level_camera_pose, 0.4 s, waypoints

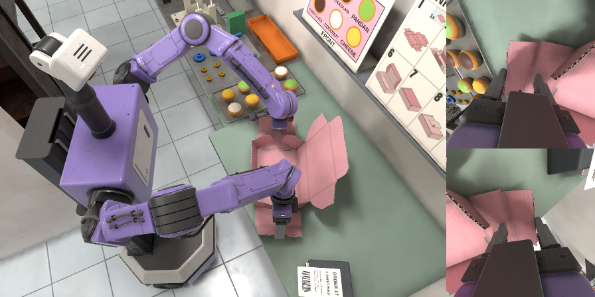R 97 964 305, -2 94 -33, -7 -33 -94, 60. L 123 964 683, 2 94 33, -7 33 -94, 61. Base. Camera 1018, -7 85 52, 100 8 0
R524741326498594467493467406060 L531741421502594533493533406061 B500500500

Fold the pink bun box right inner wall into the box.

R523737311502598520494520402046 L531729416501600500445500416060
